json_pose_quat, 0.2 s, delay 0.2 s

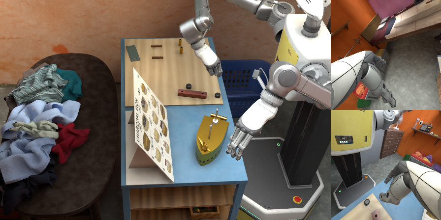R 416 -38 201, -29 -16 -94, -46 89 -1, 20, tips 14 26 134, 16 76 135, 7 47 80, -11 43 71. L 460 603 467, 0 0 -100, -77 -64 0, 104, tips 9 10 133, 25 -112 135, 7 -113 135, -11 -113 131. Base. Camera 797 1433 1446, -8 -70 -71, -100 8 3
{"right": {"position": [0.416, -0.038, 0.201], "rotation": [0.162, 0.231, -0.958, 0.047], "gripper": 0.020, "thumb": [0.014, 0.026, 0.134], "index": [0.016, 0.076, 0.135], "middle": [0.007, 0.047, 0.080], "ring": [-0.011, 0.043, 0.071]}, "left": {"position": [0.460, 0.603, 0.467], "rotation": [0.001, 0.905, -0.425, -0.001], "gripper": 0.104, "thumb": [0.009, 0.010, 0.133], "index": [0.025, -0.112, 0.135], "middle": [0.007, -0.113, 0.135], "ring": [-0.011, -0.113, 0.131]}, "base": [0.000, 0.000, 0.000]}

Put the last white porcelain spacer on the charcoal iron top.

{"right": {"position": [0.408, -0.131, 0.201], "rotation": [0.167, 0.210, -0.962, 0.046], "gripper": 0.019, "middle": [0.007, 0.048, 0.080]}, "left": {"rotation": [0.000, 0.905, -0.425, -0.002]}}
